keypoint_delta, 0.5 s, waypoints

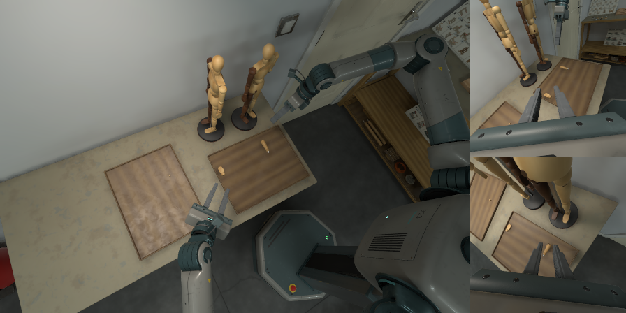R 298 847 505, -35 93 -12, 61 32 73, 27. L 65 798 174, 28 54 79, 92 8 -39, 33. Base. Camera 1028, 13 93 35, 99 -14 0

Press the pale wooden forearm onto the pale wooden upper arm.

R450605427566531550591501527 L500500499499501501499500501 B500500500
